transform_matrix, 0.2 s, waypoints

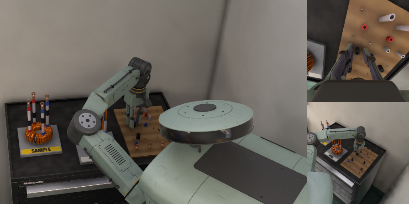R 591 -367 27, 0 0 -100, -34 -94 0, 28. Base. Camera -288 1022 1244, 41 -72 -56, -83 -56 10
matrix: 0.940 -0.340 0.001 0.591 -0.340 -0.940 -0.002 -0.367 0.002 0.001 -1.000 0.027; gripper: 0.028
base: 0.000 0.000 0.000

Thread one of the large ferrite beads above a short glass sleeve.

matrix: 0.940 -0.340 0.001 0.590 -0.340 -0.940 -0.002 -0.368 0.002 0.001 -1.000 0.026; gripper: 0.000
